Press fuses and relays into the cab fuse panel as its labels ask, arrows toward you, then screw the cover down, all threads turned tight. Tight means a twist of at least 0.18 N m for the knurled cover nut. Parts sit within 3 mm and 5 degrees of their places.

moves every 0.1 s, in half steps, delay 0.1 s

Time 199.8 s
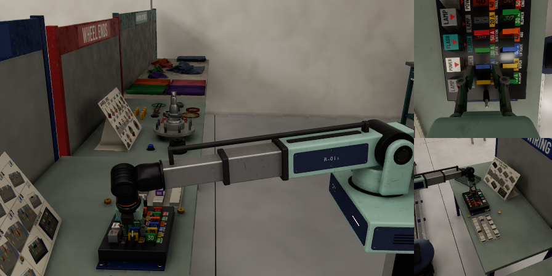C519 R450661518501591542600500498038e474607499

R489406552488500507500
R480396594479500511500
R475412634471500510500
R468442660467500509504
R466474676466498505500
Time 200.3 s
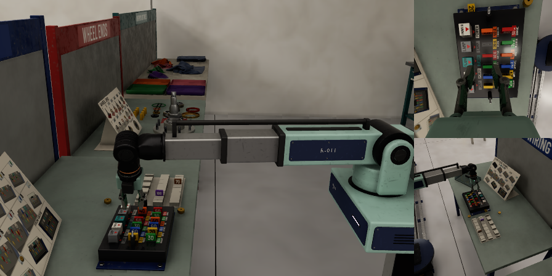C519 R447645533497595531600504498038e474592513

R466504680465496504500
R466534676467496503500
R470568659470496499500
R475596634472496496500
R484608597480498493500
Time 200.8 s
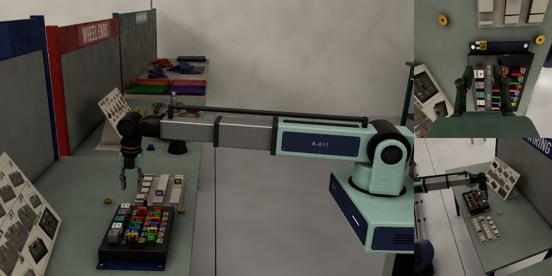C519 R441649567495600508600505499042e469591554

R490606560485498491500
R495582530493500492500
R499550513
hold
hold
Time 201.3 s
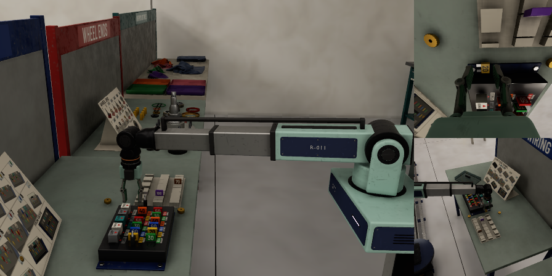C519 R439666577500600500600500499042e463606570

hold
hold
R499512498
R499526498
R497536499
R498540501
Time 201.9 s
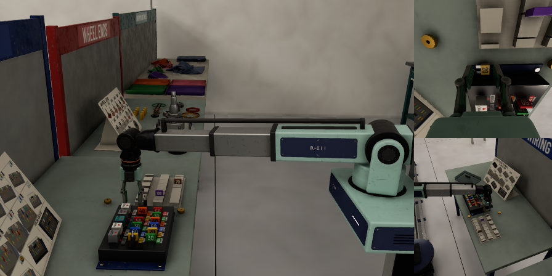C519 R439668577500600500600500499042e463608570

R500534500
R500526500
hold
R500508500
hold
